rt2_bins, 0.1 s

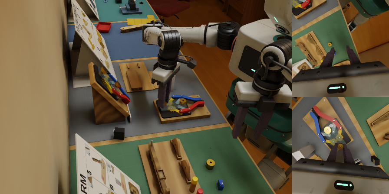R 365 -229 56, -1 1 -100, 92 39 -1, 24. L 334 97 158, 0 0 -100, -78 62 0, 50. Base. Camera 883 331 700, -47 -61 -64, -81 58 5

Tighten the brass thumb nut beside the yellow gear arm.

0 128 128 128 128 128 106 216 128 128 128 128 128 128 156 128 128 128
